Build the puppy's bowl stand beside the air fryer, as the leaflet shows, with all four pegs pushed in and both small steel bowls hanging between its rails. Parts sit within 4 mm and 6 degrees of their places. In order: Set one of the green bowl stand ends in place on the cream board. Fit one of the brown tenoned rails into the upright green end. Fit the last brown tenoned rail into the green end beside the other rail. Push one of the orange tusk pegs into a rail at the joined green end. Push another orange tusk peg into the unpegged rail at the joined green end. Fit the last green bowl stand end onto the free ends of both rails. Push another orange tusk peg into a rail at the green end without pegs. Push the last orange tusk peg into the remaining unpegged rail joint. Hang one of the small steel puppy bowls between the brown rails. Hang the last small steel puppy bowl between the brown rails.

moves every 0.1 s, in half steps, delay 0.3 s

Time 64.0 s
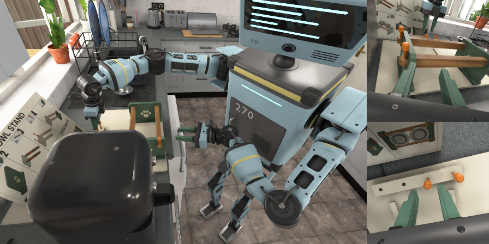C540 R407653416489599498485500599033e473593466 L503644399403518519519499598040e583638317

R494536499
R496538499
R498530499498500500500
R500518500
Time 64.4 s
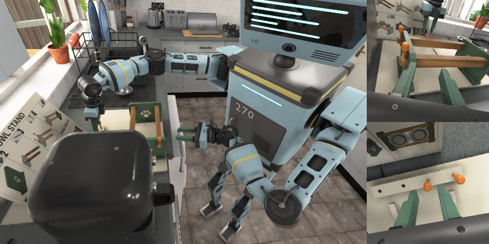C540 R407656416489599498484500599033e473593466 L503644399403518519519499598040e583638317

hold
hold
R500500500500500500467
hold
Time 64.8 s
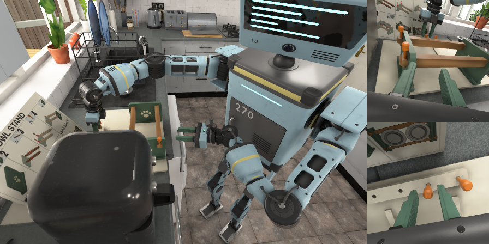C540 R407661416489599497484501599033e473597464 L503644399403518519519499598040e583638317

hold
hold
hold
hold
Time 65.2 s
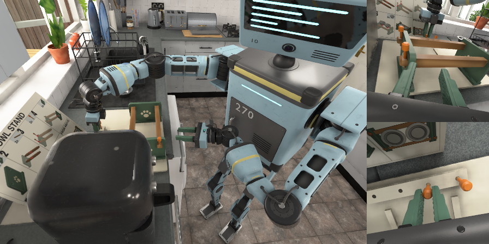C540 R407661416489599497484501599015e473597465 L503644399403518519519499598040e583638317

R500476500
R503452503
R517444519e502462536
R533450537
R546452557
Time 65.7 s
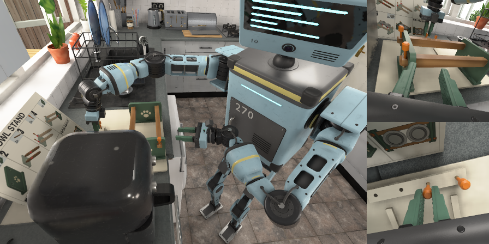C540 R406658416489599497485501599015e473596465 L503644399403518519519499598040e583638317

R557456569
R562452572
R564450571
R562450572
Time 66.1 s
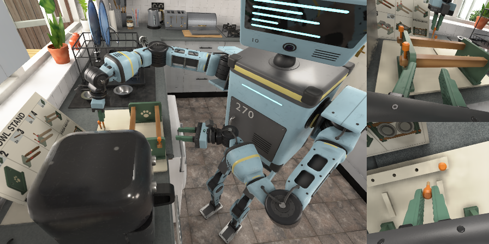C540 R414647425488599497484501599015e474589478 L503644399403518519519499598040e583637317

R562452572
R562452574
R560454572501500496500
R556464565
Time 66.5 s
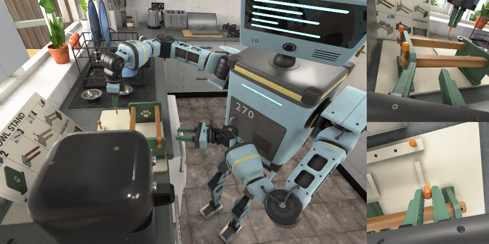C540 R428636440488599497484501599015e481587500 L503644399403518519519499598040e583637317

R548484555
R530512532
R511534512
R500528500
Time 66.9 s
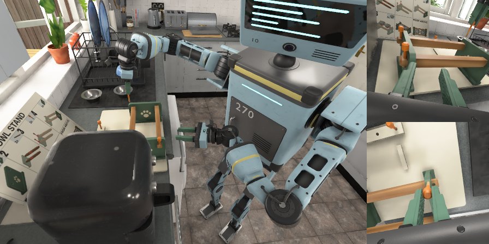C540 R440628455489599497484501599015e490589516 L503644399403518519519499598040e583637317

R500512498
hold
hold
hold
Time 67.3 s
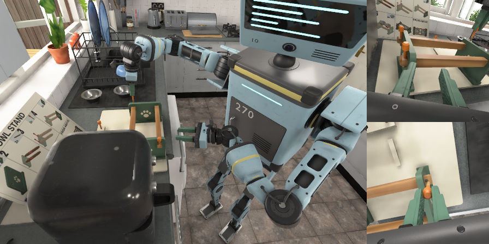C540 R443633457490599498484501599015e493592520 L503644399403518519519499598040e583637317

R500504498
R501508496
R501510496
R501510496
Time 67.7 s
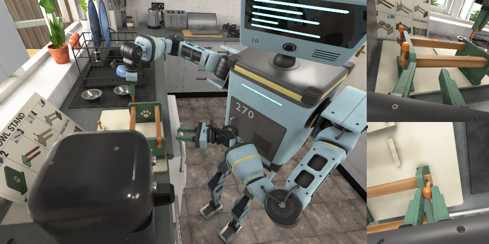C540 R443633457490599498484501599015e493592520 L503644399403518519519499598040e583637317

R501512498
R502512500
R500512500
R500512500
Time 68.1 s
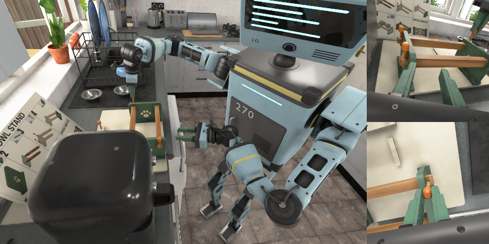C540 R443635456490599498484501599015e493592520 L503644399403518519519499598040e583637317

R500516500
R498502500500500500500
hold
hold
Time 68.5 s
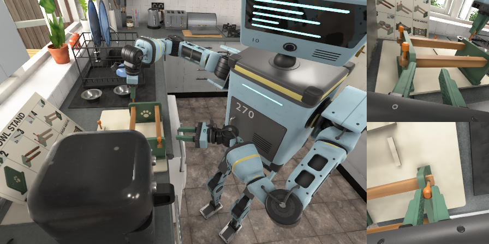C540 R444636456489599498484501599015e493592520 L503644399403518519519499598040e583637317

hold
hold
hold
R500500500
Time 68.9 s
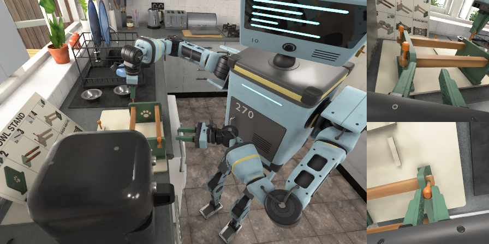C540 R443636456489599498484501599015e493592520 L503644399403518519519499598040e583637317

R500492500
R500486500
R500488500
hold
hold
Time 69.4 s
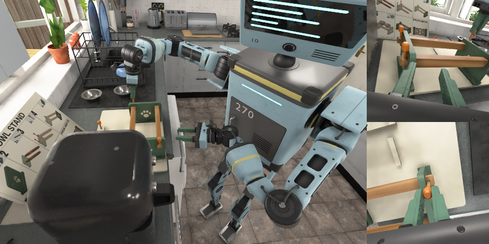C540 R443635456489599498484501599015e493592520 L503644399403518519519499598040e583637317

R500500500
hold
R500504500498500500500
R498510500
R499512502
R499512502
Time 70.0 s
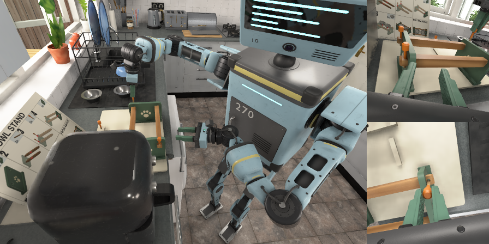C540 R443634456489599498484501599015e493592520 L503644399403518519519499598040e583637317

R500512500
R500512500
R500512500
R500512500
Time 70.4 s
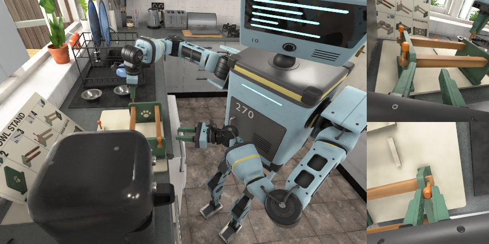C540 R443637456489599497484501599015e493592521 L503644399403518519519499598040e583637317

R500512500
R500512500
R500512500
R500512500
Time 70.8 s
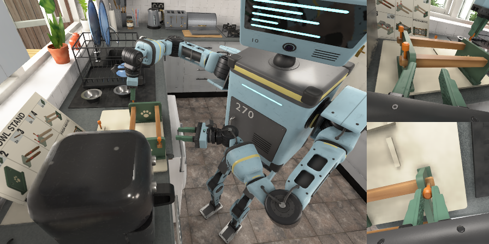C540 R443639456489599497484501599015e494593521 L503644399403518519519499598040e583637317

R500512500
R500512500
R500512500
hold
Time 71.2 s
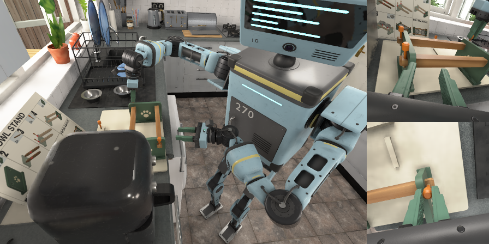C540 R443642456489599497484501599015e494593521 L503644399403518519519499598040e583637317

R500504500
hold
hold
R500500500
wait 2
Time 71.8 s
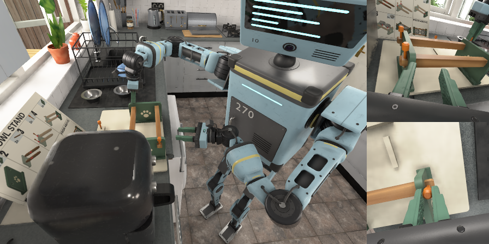C540 R443643456489599497484501599015e494594521 L503644399403518519519499598040e583637317

hold
R500500500500500500517
hold
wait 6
R498494499
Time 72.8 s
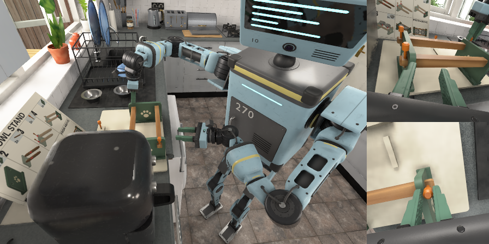C540 R443643456489599497484501599026e494594521 L503644399403518519519499598040e583637317

R495474497
R488460491
R461482474500500500503
R434514456501500498500
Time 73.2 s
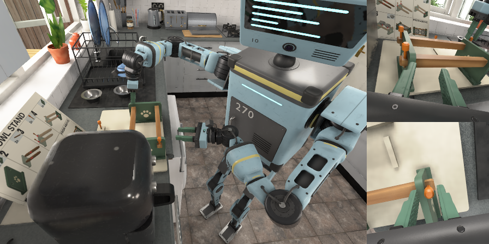C540 R443642456489599497484501599032e494594521 L503644399403518519519499598040e583637317

R422534448
R420536447501498498500
R420536449e457492414
R420536447500500500500
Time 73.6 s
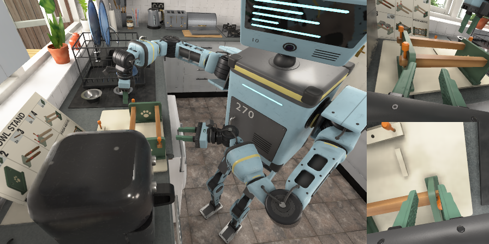C540 R433640450490599497484501599035e488591513 L503644399403518519519499598040e583637317

R420536449500502500500
R427536451
R442528462502500500500
R459520473
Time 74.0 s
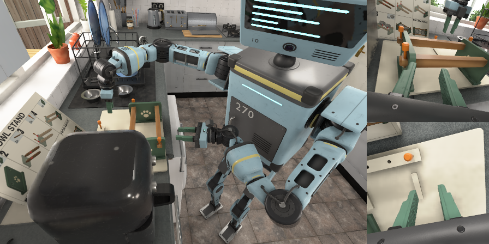C540 R416648438492600497484501599035e478590494 L503644399403518519519499598040e583637317

R478510487
hold
hold
hold
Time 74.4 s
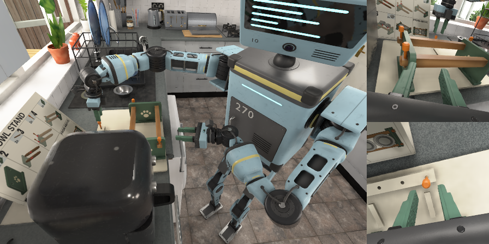C540 R405653431493600498484501599035e474593475 L503644399403518519519499598040e583637317

R498518499
R496534499
R498540499
R498530500498500500500
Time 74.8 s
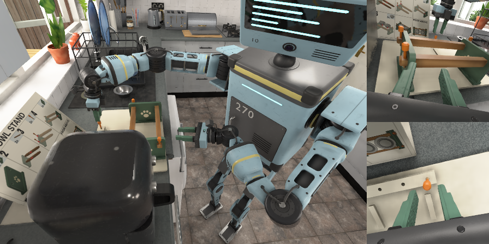C540 R404654431493600498484501599035e473594473 L503644399403518519519499598040e583637317

R500518500
R500506502
hold
R500500500500500500465
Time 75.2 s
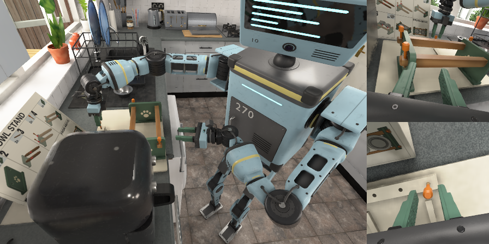C540 R404661431493600498484501599035e473597472 L503644399403518519519499598040e583637317

hold
R500500500
hold
hold
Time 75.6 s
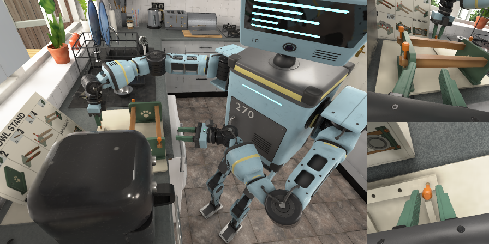C540 R404661431493600497484501599019e473597472 L503644399403518519519499598040e583637317

hold
R500476500
R502450501
R516432507
R532430515
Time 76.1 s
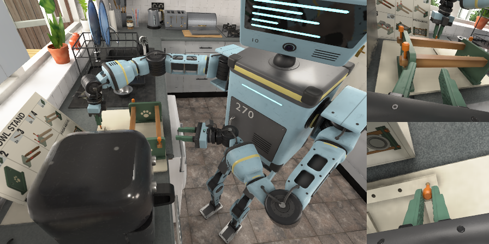C540 R404661431493600497484501599015e473598472 L503644399403518519519499598040e583637317

R547424524
R558420528
R569424533
R580434537
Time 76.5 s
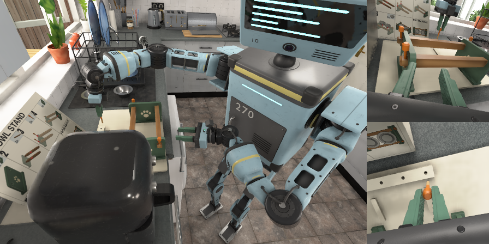C540 R409647433492600497484501599015e474592479 L503644399403518519519499598040e583637317

R588450541
R594462544e538498582
R597470545e541504577
R597472545e544510574
